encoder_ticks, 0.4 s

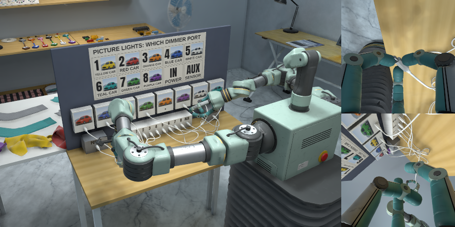R joints 92 25 -92 122 -156 53 115, 498 115 200, 48 75 -46, -87 33 -38, 31, tips 0 28 102, 18 11 146, -18 11 147. L joints 95 83 -87 103 -130 122 -3, 384 517 118, 0 1 -100, 94 34 0, 13, tips 0 16 132, 12 -7 132, -12 -7 132. Torso joints 283. Base. Camera -649 927 924, 76 -46 -47, -51 -86 0
3096,2331,997,3434,270,2649,3352,31,0,28,102,18,11,146,-18,11,147,3133,2997,1060,3217,568,3431,2019,13,0,16,132,12,-7,132,-12,-7,132,283,0,0,2048

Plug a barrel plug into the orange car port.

3099,2331,999,3434,273,2650,3352,31,0,28,102,18,11,146,-18,11,147,3239,2927,1017,3237,573,3497,1965,0,0,11,129,10,-4,130,-11,-5,131,281,0,0,2048
